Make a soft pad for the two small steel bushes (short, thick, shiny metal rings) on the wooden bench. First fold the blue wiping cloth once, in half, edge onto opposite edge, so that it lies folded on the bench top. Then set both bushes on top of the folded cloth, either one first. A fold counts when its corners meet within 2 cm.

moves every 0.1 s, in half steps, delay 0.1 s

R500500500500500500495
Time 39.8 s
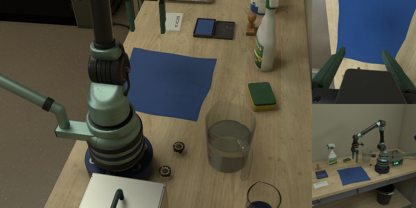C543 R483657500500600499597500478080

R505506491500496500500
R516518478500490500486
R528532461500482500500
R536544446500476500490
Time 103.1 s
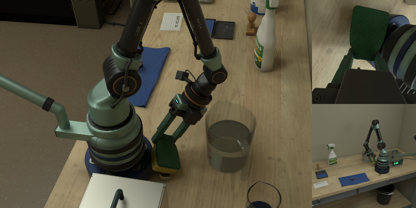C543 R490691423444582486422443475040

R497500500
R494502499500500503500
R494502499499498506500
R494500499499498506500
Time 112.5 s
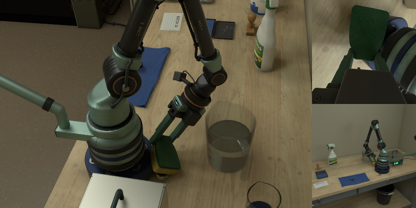C543 R489691422442580485426441468040

R496498498501496504500
R497498500501496504500
R497498500501496504500
R496498501501496504500
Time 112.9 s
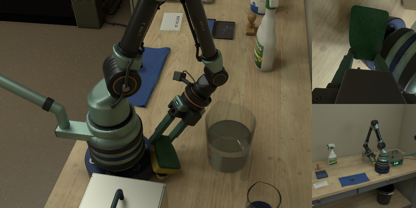C543 R488691422440578485429439466040

R496500501499496506500
R496502501501496507500
R497500502501496507500
R497500502499496506500
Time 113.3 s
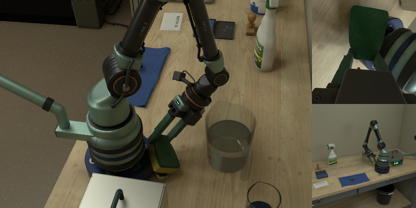C543 R487691422437575482433435463040

R496500501499496506500
R496500501501494507500
R498500501501494507500
R498500501499496506500
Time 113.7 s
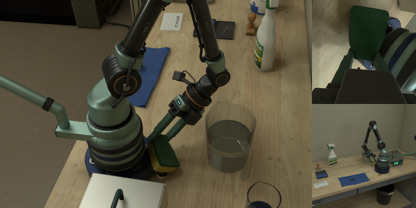C543 R486691423434573480437432461040

R496500501499496506500
R497500502499496506500
R498500501501496507500
R497500502499494508500
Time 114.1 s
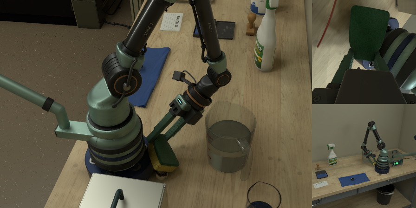C543 R486691423432570477442430459040

R497498502499494508500
R497498502497494510500
R497500502497496510500
R497500502497496510500
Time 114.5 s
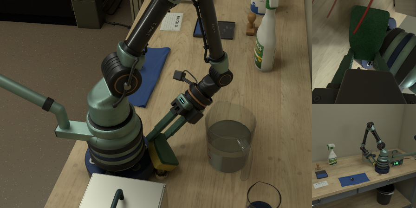C543 R485690424428565474448425458040

R497500502499494511500
R497500502499494511500
R497500502497494510500
R497498502496494511500
